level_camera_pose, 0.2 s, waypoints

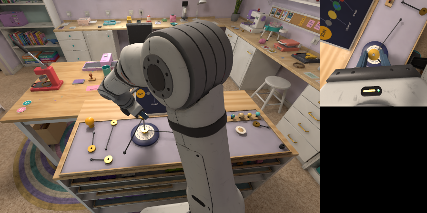R -78 497 492, 40 87 30, 60 0 -80, 35. Base. Camera 658, 0 67 74, 100 0 0
R480624373540587530560500420035 B500500500

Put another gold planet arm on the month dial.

R480627373540587530560500420000
